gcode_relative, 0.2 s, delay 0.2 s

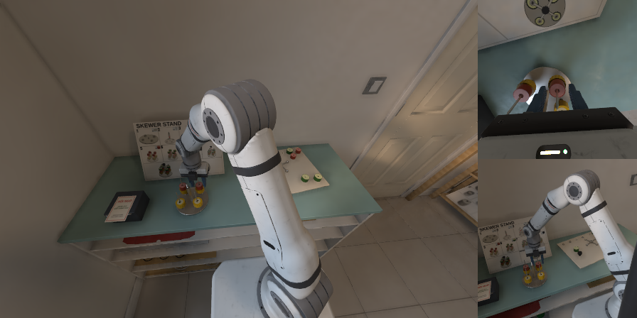R 474 287 83, 0 0 -100, -11 -99 0, 44. Base. Camera 6 143 671, 72 -6 -69, -9 -100 0

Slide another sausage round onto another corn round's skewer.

G91 G1 X4.8 Y-11.7 Z30.2 A0.0 B0.0 C-1.0 S56.4
